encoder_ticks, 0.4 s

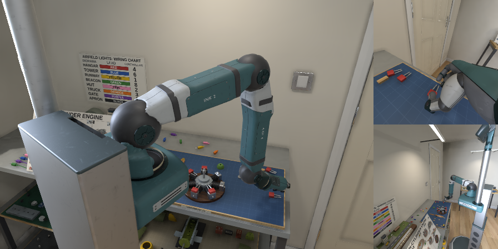R joints 19 72 107 -47 47, 585 -143 54, 45 31 -84, 58 -82 0, 21, tips 17 22 106, 17 72 107, 7 44 74. Torso joints 838. Base. Camera -278 -458 794, 66 59 -47, 66 -75 -1
2263,2862,3271,1512,2585,21,17,22,106,17,72,107,7,44,74,838,0,0,2048

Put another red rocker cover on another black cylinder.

2267,2886,3251,1496,2575,21,16,22,106,17,72,107,7,44,74,839,0,0,2048
